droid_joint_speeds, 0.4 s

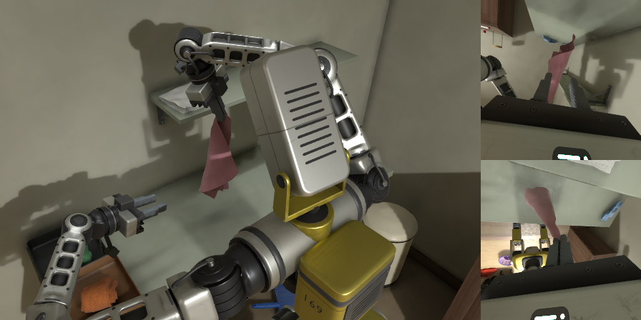R joints 146 0 -122 62 -37 115 27, 395 -60 403, -11 -32 -94, 36 -90 26, 2. L joints 69 78 -72 114 156 -51 -77, 392 159 229, 9 -96 -26, 100 9 0, 35. Torso joints 323. Base. Camera -303 468 917, 61 -52 -60, -65 -76 0

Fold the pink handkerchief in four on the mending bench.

[0.05, -0.07, -0.31, -0.11, 0.31, 0.00, 0.29, 1.00, 0.00, 0.00, 0.00, 0.00, 0.00, 0.00, 0.00, 0.68, 0.000, 0.000, 0.000, 0.000]
